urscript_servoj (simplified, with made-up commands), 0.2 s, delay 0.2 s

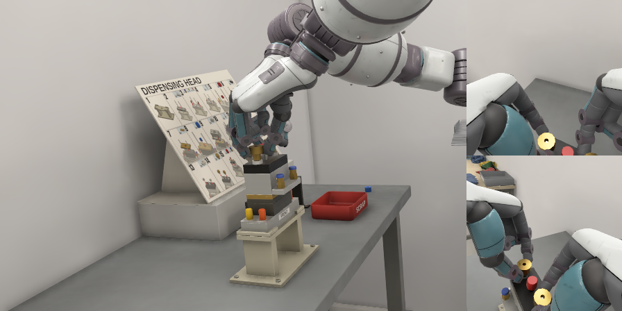R joints 123 8 -66 69 95 -72 13, 802 248 231, -33 22 -92, 58 82 -1, 10, tips 22 36 153, 24 78 155, 9 55 80. L joints 0 127 40 116 71 -67 125, 781 319 232, 34 -24 -91, -58 -82 0, 9, tips 20 -38 153, 23 -80 155, 8 -56 79. Torso joints 280. Camera 200 1113 404, 61 -77 -18, -79 -60 -11
right: servoj([2.1476, 0.1310, -1.1450, 1.2026, 1.6578, -1.2593, 0.2186])
right: rq_move(234)
right: set_thumb([0.022, 0.036, 0.153])
right: set_index([0.024, 0.078, 0.155])
right: set_middle([0.009, 0.055, 0.080])
left: servoj([0.0015, 2.2129, 0.7015, 2.0329, 1.2307, -1.1762, 2.1747])
left: rq_move(235)
left: set_thumb([0.020, -0.038, 0.153])
left: set_index([0.023, -0.080, 0.155])
left: set_middle([0.008, -0.056, 0.079])
set_torso([0.280])

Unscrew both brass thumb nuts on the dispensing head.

right: servoj([2.1865, 0.2281, -1.2517, 1.4628, 1.3357, -1.1583, 0.9012])
right: rq_move(227)
right: set_thumb([0.022, 0.033, 0.153])
right: set_index([0.023, 0.081, 0.155])
left: servoj([0.0097, 2.0839, 0.6911, 1.9709, 1.3665, -0.8712, 1.5648])
left: rq_move(228)
left: set_thumb([0.021, -0.035, 0.153])
left: set_index([0.023, -0.083, 0.155])
left: set_middle([0.008, -0.055, 0.079])
